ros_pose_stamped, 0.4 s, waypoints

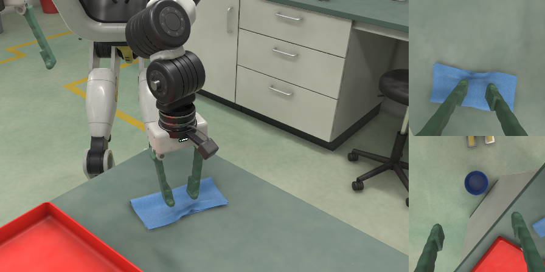R 557 -122 1065, 0 0 -100, 0 100 0, 124. L 733 208 860, 0 0 -100, 41 -91 0, 33. Camera 1388 230 1408, -84 3 -54, 3 100 0
right_pose: {position: {x: 0.5570, y: -0.1220, z: 1.0649}, orientation: {x: 0.000, y: 1.000, z: 0.000, w: 0.000}}
right_gripper: {position: 0.1240}
left_pose: {position: {x: 0.7330, y: 0.2078, z: 0.8602}, orientation: {x: -0.978, y: -0.208, z: 0.001, w: 0.002}}
left_gripper: {position: 0.0333}

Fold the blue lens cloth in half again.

right_pose: {position: {x: 0.5570, y: -0.1224, z: 1.0649}, orientation: {x: 0.000, y: 1.000, z: 0.000, w: 0.000}}
left_pose: {position: {x: 0.7313, y: 0.2077, z: 0.8438}, orientation: {x: -0.978, y: -0.207, z: 0.000, w: 0.001}}
left_gripper: {position: 0.0340}
